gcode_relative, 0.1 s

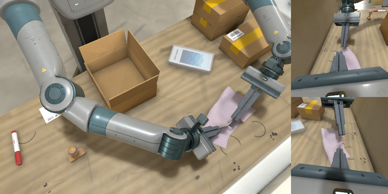R 796 100 61, 8 77 -63, 99 -10 0, 2. L 801 175 98, 20 -77 -61, -97 -24 -1, 2. Camera 885 -258 809, -40 27 -88, 57 82 -1

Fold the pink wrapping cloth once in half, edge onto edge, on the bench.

T1 G91 G1 X1.2 Y3.6 Z1.9 A0.0 B0.0 C0.0 S0.0
T2 G91 G1 X0.0 Y-3.0 Z-2.2 A0.0 B0.0 C0.0 S2.5
